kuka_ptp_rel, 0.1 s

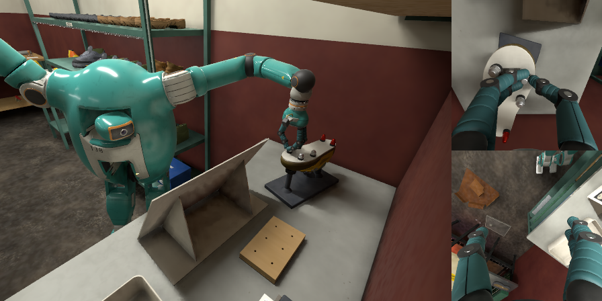R joints -5 147 35 84 -35 101 114, 365 -306 467, 0 0 -100, 0 100 0, 126, tips 0 -75 146, 12 74 147, -12 74 147. L joints 107 145 -103 107 -80 90 -156, 148 632 199, 0 0 -100, -74 -67 0, 3, tips 0 11 144, 12 -4 144, -12 -14 146. Torso joints 478. Base. Camera 850 334 600, -86 8 -51, 7 100 4

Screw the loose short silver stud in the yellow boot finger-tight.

L: GRIP(0.0)
L: SET_middle({middle_x 0.0, middle_y -1.1, middle_z 0.0})
